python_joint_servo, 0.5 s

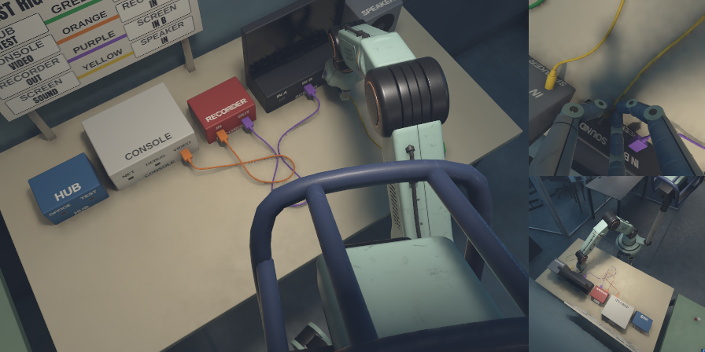R joints 31 30 95 -2 35 -114, 468 -318 44, 13 -20 -97, 9 98 -19, 5, tips 0 -15 146, 6 4 144, -9 5 145. Torso joints 230. Base. Camera 11 304 1113, 34 -26 -90, -65 -76 -2
arm.servo_j([0.535, 0.517, 1.652, -0.037, 0.609, -1.982])
arm.gripper.move(0.005)
arm.move_thumb(0.000, -0.015, 0.146)
arm.move_index(0.006, 0.004, 0.144)
arm.move_middle(-0.009, 0.005, 0.145)
torso.move(0.230)
base.move(0.000, 0.000, 0.000)

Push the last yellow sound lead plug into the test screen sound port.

arm.servo_j([0.530, 0.539, 1.623, -0.039, 0.616, -1.975])
arm.gripper.move(0.000)
arm.move_thumb(0.000, -0.005, 0.141)
arm.move_index(0.005, -0.004, 0.141)
arm.move_middle(-0.009, 0.000, 0.144)
